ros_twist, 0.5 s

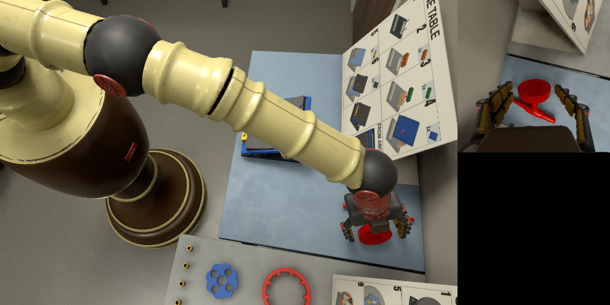R 908 -10 48, 33 -7 -94, -85 -47 -26, 94. Camera 719 -203 793, -26 34 -91, 93 35 -13

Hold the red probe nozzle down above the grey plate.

twist: {linear: {x: 0.000, y: -0.001, z: -0.004}, angular: {x: -0.01, y: -0.01, z: 0.00}}
gripper: {position: 0.055}
